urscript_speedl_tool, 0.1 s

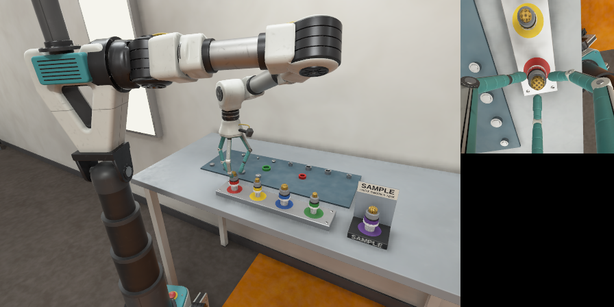R -24 464 836, -3 100 -1, -96 -3 -29, 39, tips 0 -26 199, 22 13 199, -22 13 199. Base. Camera 561, -3 42 91, 100 8 0

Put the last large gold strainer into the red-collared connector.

speedl(in_tool([-0.020, -0.029, -0.063, 0.00, 0.00, 0.00]), a=5)
rq_move(197)
set_thumb([0.000, 0.000, 0.000])
set_index([0.000, 0.000, 0.000])
set_middle([0.000, 0.000, 0.000])
set_base([0.000, 0.000, 0.00])
